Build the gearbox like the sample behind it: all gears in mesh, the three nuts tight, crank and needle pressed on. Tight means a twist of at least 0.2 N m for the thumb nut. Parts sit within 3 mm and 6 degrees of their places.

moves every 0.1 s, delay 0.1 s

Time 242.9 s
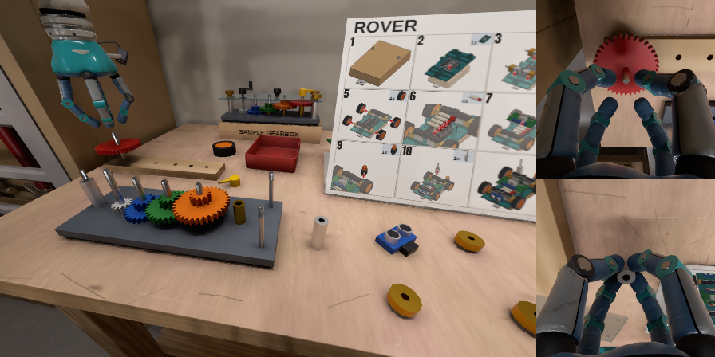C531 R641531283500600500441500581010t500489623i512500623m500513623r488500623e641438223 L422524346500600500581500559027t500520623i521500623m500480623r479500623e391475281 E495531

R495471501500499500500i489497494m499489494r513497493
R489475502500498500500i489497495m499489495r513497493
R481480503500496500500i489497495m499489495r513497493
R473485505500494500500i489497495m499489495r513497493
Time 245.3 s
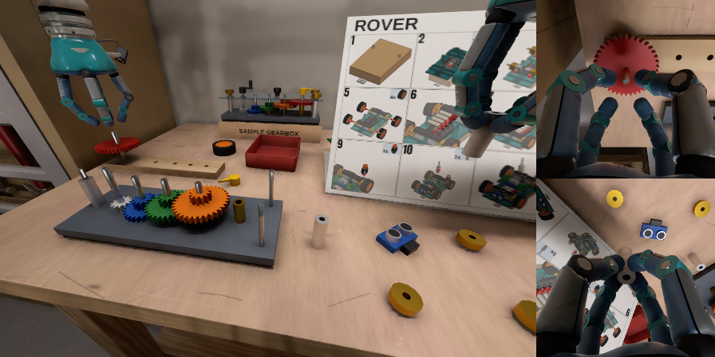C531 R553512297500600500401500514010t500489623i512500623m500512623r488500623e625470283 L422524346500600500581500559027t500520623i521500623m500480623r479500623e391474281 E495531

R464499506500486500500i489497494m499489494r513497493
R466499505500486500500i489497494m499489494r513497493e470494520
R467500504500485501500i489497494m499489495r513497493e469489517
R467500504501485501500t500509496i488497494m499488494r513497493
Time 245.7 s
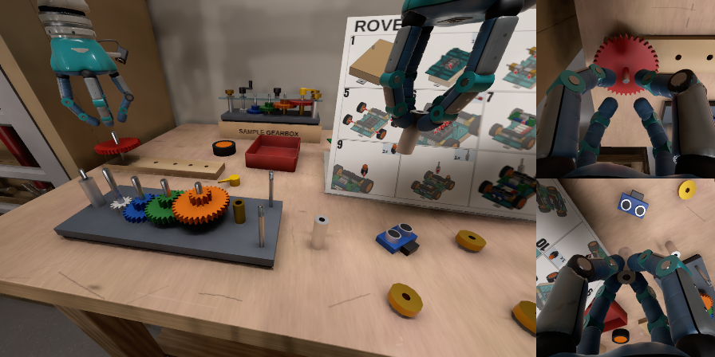C531 R537512300501600500400500492010t500489623i512500623m500512623r488500623e610471294 L422523346500600500581500559027t500520623i521500623m500480623r479500623e391474280 E495531

R467501505500485500500i488497494m499488494r513497493
R467500505500486500500i488497494m499488494r513497493
R467502504500486500500i488497494m499488494r513497493
R467502504501485501500i488497493m499488494r513497493
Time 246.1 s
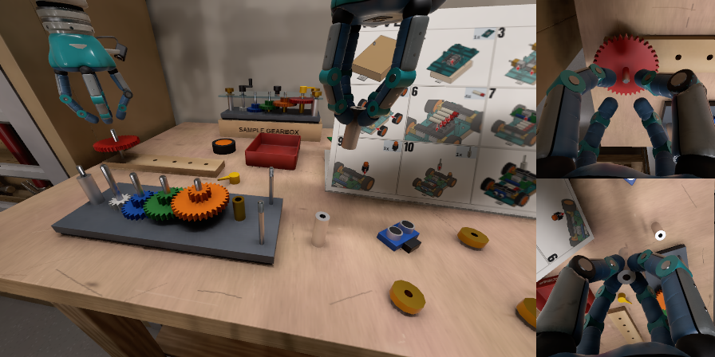C531 R521511301501600500404500471010t500489623i512500623m500513623r488500623e594469299 L421521345500600500581500558027t500520623i521500623m500480623r479500623e390473280 E495531

R468502504501485501500i488497493m499488494r513497493
R469502503500486500500i488497493m499488494r513497493
R471503502500487500500t500508495i489497494m499489494r513497493
R477503501500490501500i489497494m499489494r513497493
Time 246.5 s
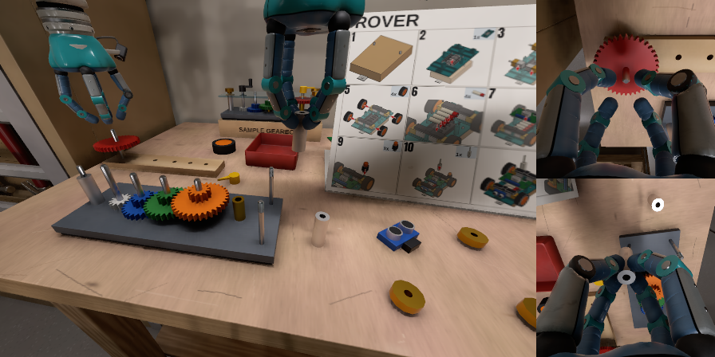C531 R507513303500600500413500451010t500489623i512500623m500513623r488500623e580470303 L421522345500600500581500558027t500520623i521500623m500480623r479500623e390473280 E495531

R483504499500492501500i489497494m499489494r513497493
R490504499501495500500t500508496i489497495m499489495r512497494
R495505499i489497494m499489494r512497493
R499505499i489497494m499489494r512497493
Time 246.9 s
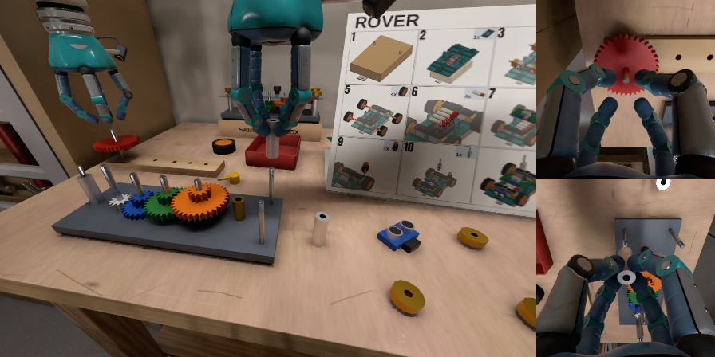C531 R501515304500600500419500442010t500489623i512500623m500513623r488500623e573471303 L421522345500600500581500558027t500520623i521500623m500480623r479500623e390473280 E495531

R500504498i489497494m499489494r512497493
R500502499i489497495m499489495r512497494
Ri489497495m499489495r512497494
R500499500i489497495m499489495r512497494
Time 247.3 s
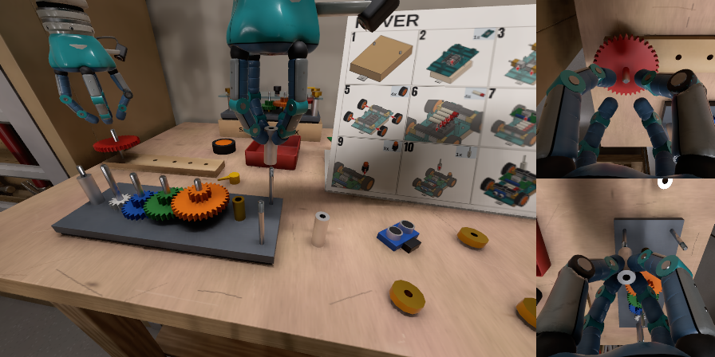C531 R501517303500600500419500442010t500489623i512500623m500513623r488500623e572472303 L421522345500600500581500558027t500520623i521500623m500480623r479500623e390473280 E495531

Ri489497494m499489494r512497494
R500499499i489497494m499489494r512497494
Ri489497494m499489494r512497494
Ri489497494m499489495r513497494
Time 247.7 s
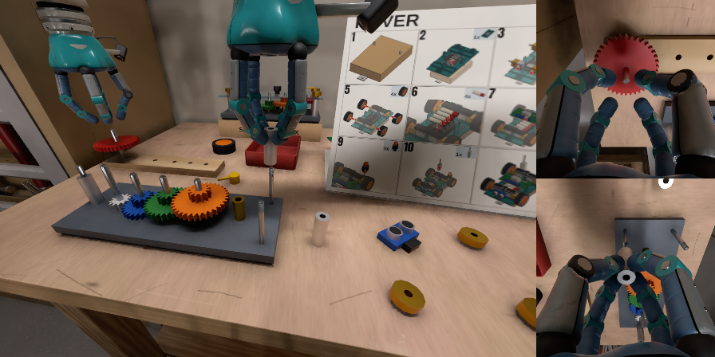C531 R501517304500600500419500442010t500489623i512500623m500513623r488500623e572472303 L421522345500600500581500558027t500520623i521500623m500480623r479500623e390473280 E495531

Ri489497494m499489495r513497494
R500499499499500500500i489497494m499489494r513497493
R500499500i489497494m499489494r513497493
R500500500499500499500i489497494m499489494r513497493
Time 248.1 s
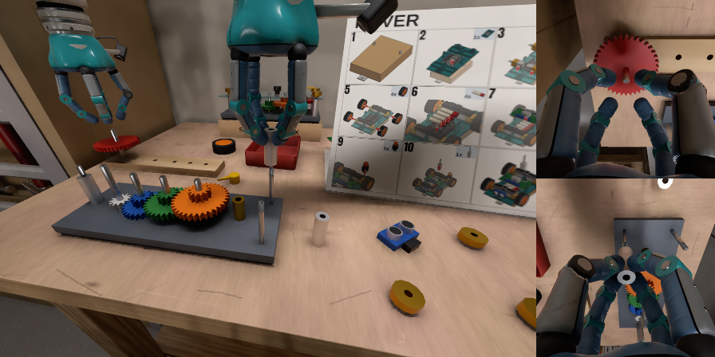C531 R501517304500600499419500442010t500489623i512500623m500513623r488500623e572472303 L421522345500600500581500558027t500520623i521500623m500480623r479500623e390473280 E495531

R501500500498500499500i489497494m499489494r512497493
R501501500498500499500i489497494m499489495r512497493
Ri489497494m499489495r512497493
R500500499i489497494m499489495r512497494
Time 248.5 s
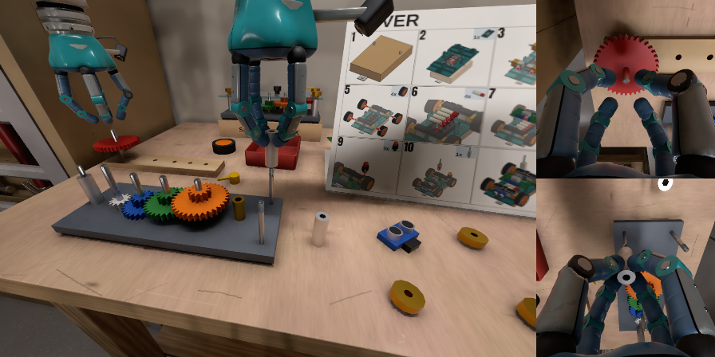C531 R501518304501600497418499442010t500489623i512500623m500513623r488500623e572473303 L421522345500600500581500558027t500520623i521500623m500480623r479500623e390473280 E495531

Ri489497494m499489494r512497494
Ri489497494m499489494r512497494
R500499499i489497494m499489494r513497493
Ri489497494m499489494r513497493
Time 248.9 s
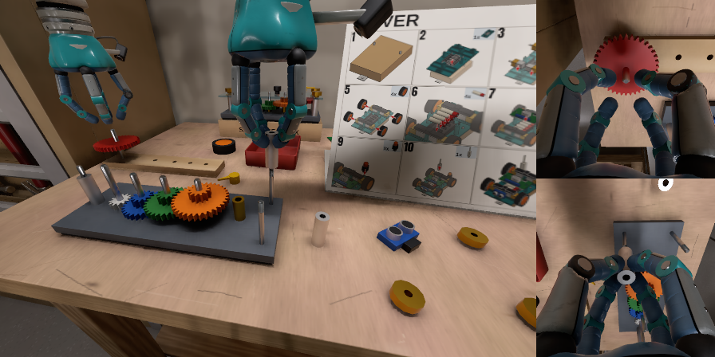C531 R501518304501600497418499442010t500489623i512500623m500513623r488500623e572473303 L421522345500600500581500558027t500520623i521500623m500480623r479500623e390473280 E495531

Ri489497494m499489494r513497493
Ri489497494m499489494r512497493
Ri489497494m499489494r512497493
Ri489497495m499489495r512497494
R500499499i489497494m499489495r512497494
R500500499i489497494m499489495r512497494
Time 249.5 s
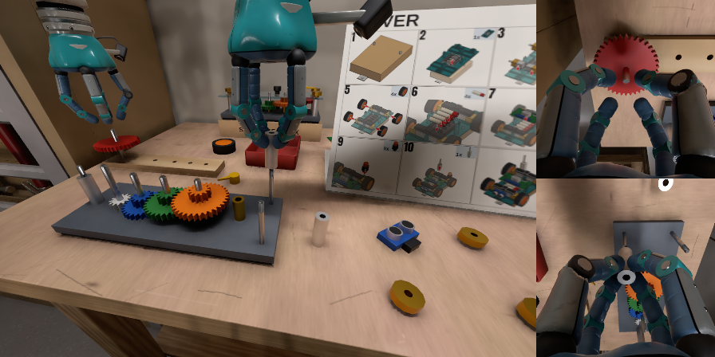C531 R501518304501600497418499442010t500489623i512500623m500513623r488500623e572473303 L421522345500600500581500558027t500520623i521500623m500480623r479500623e390473280 E495531

R500501499i489497494m499489495r512497494
Ri489497494m499489494r512497494
R500500500i489497494m499489494r512497494
R500501500i489497494m499489494r513497493
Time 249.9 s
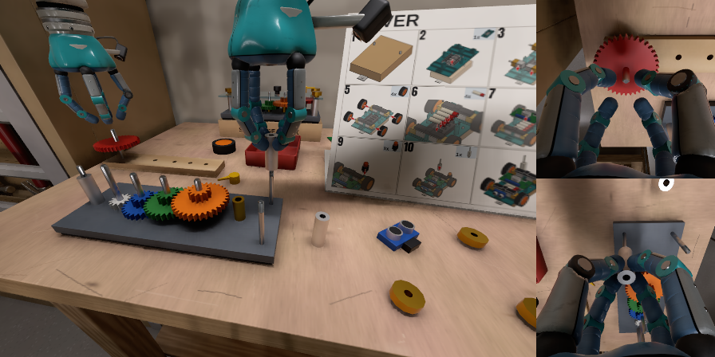C531 R501519304501600497418499442010t500489623i512500623m500513623r488500623e572473303 L421522345500600500581500558027t500520623i521500623m500480623r479500623e390473280 E495531

R500501499i489497494m499489494r513497493
R501501499i489497494m499489494r513497493
R501501499i489497494m499489494r512497493
Ri489497495m499489495r512497494
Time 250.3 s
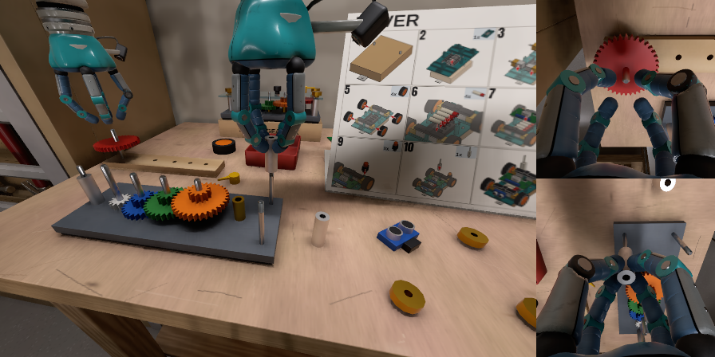C531 R501520304501600497418499442010t500489623i512500623m500513623r488500623e572474303 L421522345500600500581500558027t500520623i521500623m500480623r479500623e390473280 E495531

R500499499i489497495m499489495r512497494
Ri489497494m499489495r512497494
R500499499i489497494m499489494r512497494
Ri489497494m499489494r512497494
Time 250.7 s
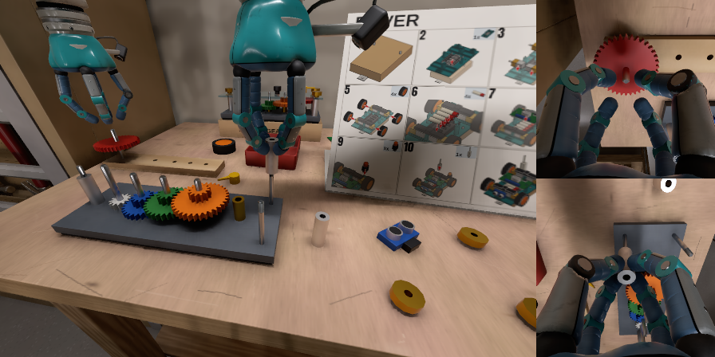C531 R501521304501600497418499442010t500489623i512500623m500513623r488500623e572474303 L421522345500600500581500558027t500520623i521500623m500480623r479500623e390473280 E495531

Ri489497494m499489494r512497494
Ri489497494m499489495r512497494
Ri489497494m498489495r512497494
R500499499i489497494m498489494r512497493
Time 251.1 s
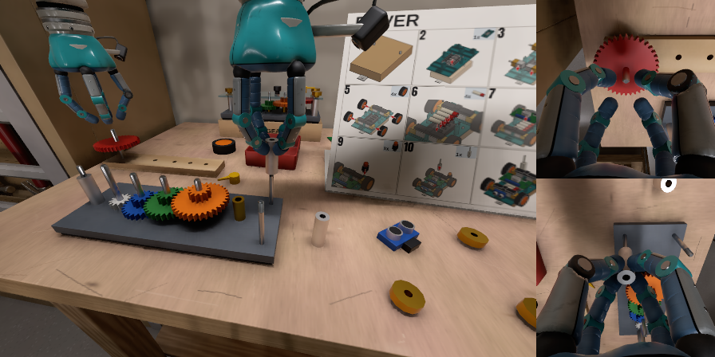C531 R501521304501600497418499442010t500489623i511500623m500513623r488500623e572474303 L421522345500600500581500558027t500520623i521500623m500480623r479500623e390473280 E495531

R500500499i489497494m498489494r513497494
R500502499i489497494m498489494r512497494
R500504499i489497494m498489495r512497494
R500506498i489497494m498489494r512497493
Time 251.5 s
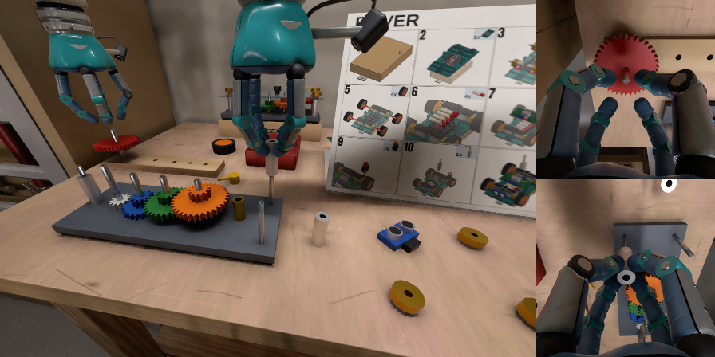C531 R501521304501600497418499442010t500489623i512500623m500513623r488500623e572475303 L421522345500600500581500558027t500520623i521500623m500480623r479500623e390473280 E495531

R500508498i489497494m498489494r512497493
R500508498i489497494m498489494r512497493
R501508499i489497494m498489495r512497494
R501508499i489497494m498489495r512497494
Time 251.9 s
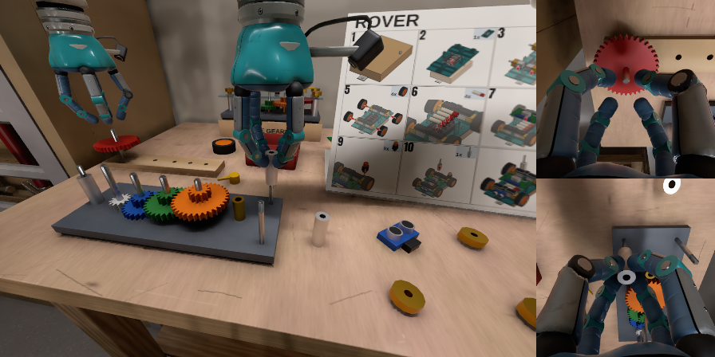C531 R501525304502600497418500442010t500489623i512500623m500513623r488500623e572477303 L421522345500600500581500558027t500520623i521500623m500480623r479500623e390473280 E495531

R500509500i489497494m498489495r512497494
R500509499i489497494m498489494r512497494
R500508499i489497494m498488494r512497494
R500507499i489497494m498488494r512497494
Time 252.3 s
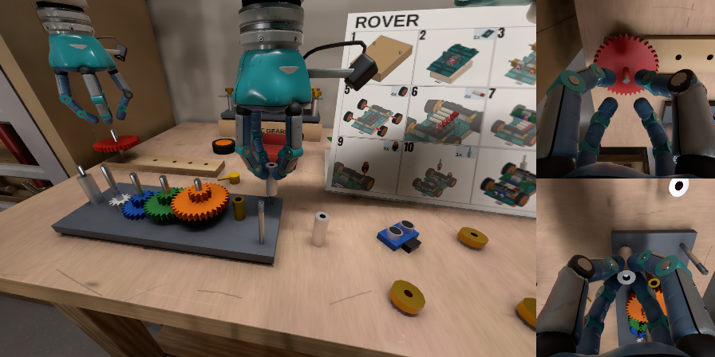C531 R501530304501600497418499442010t500489623i512500623m500513623r488500623e572479303 L421522345500600500581500558027t500520623i521500623m500480623r479500623e390473280 E495531

R500507500i489497494m498489494r512497494
R500505500i489497494m498489494r512497494
R500503499i489497494m498489494r512497494
R500502499i489497494m498489494r512497493
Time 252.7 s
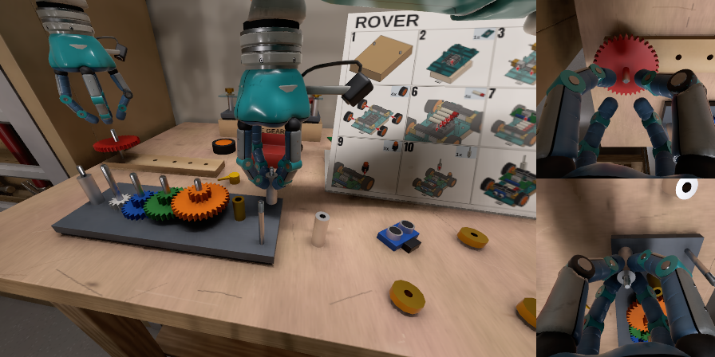C531 R501533304502600497418499442010t500489623i512500623m500513623r488500623e572481303 L421522345500600500581500558027t500520623i521500623m500480623r479500623e390473280 E495531

R500501499i489497494m498489494r512497493
R500500499i489497495m498489495r512497494
Ri489498494m498489495r512498494
Ri489498494m498489495r512498494
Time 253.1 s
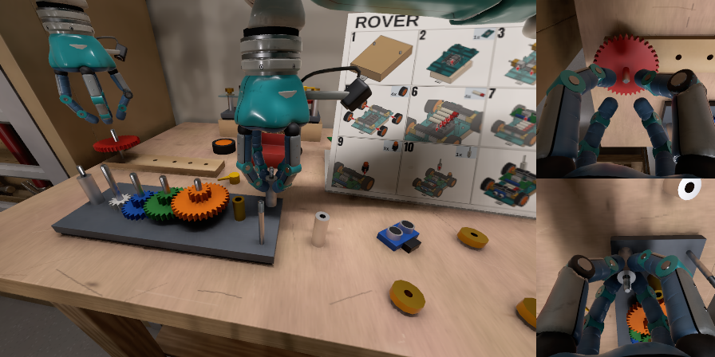C531 R501534304501600497418499442010t500489623i512500623m500513623r488500623e572482302 L421522345500600500581500558027t500520623i521500623m500480623r479500623e390473280 E495531

Ri489498494m498489494r512498494
Ri489498494m498489494r512498494
Ri489498494m498489494r512498494
Rt500506497i492498496m499491496r509498496
Rt500502499i497499499m500497499r503499499
Rt500499500i501500500m500501500r499500500
Rt500498500i502500500m500502500r498500500
Rt500497500i503500500m500503500r497500500
Rt500496500i504500500m500504500r496500500
Rt500492500i508500500m500507500r492500500
Rr494500500
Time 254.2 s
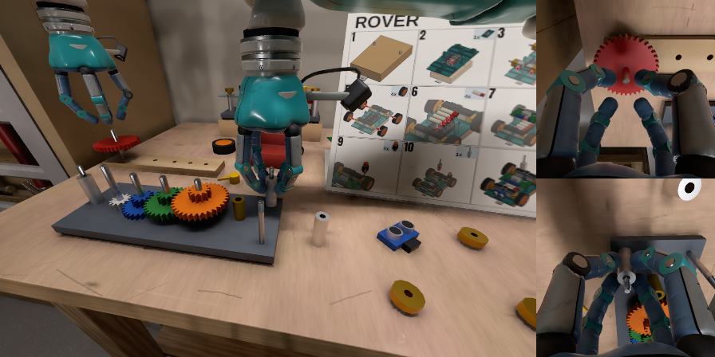C531 R501534304501600497418499442019t500485623i516500623m500517623r484500623e572482302 L421522345500600500581500558027t500520623i521500623m500480623r479500623e390473280 E495531

Rt500495500
Rr498500500
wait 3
R500496499
R499492499
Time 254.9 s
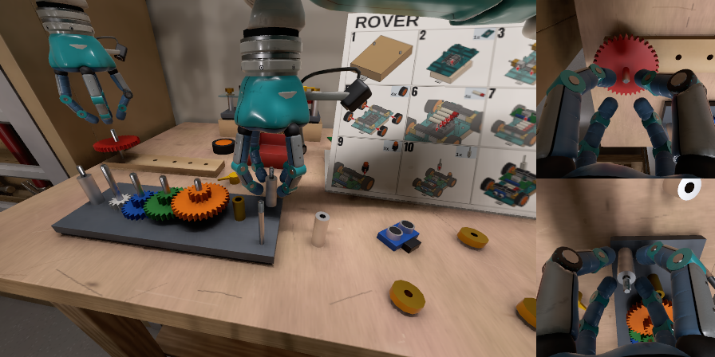C531 R501534304501600497418499442030t500478623i522500623m500522623r479500623e572482302 L421522345500600500581500558027t500520623i521500623m500480623r479500623e390473280 E495531

R500486500
R500481500
R501479499
R501480499
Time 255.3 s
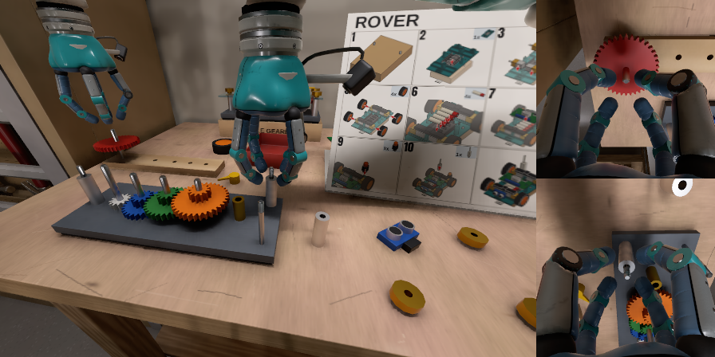C531 R501529304501600497418499442030t500478623i522500623m500522623r478500623e572479303 L421522345500600500581500558027t500520623i521500623m500480623r479500623e390473280 E495531

R500484499
R500489498
R500494498
R500497499
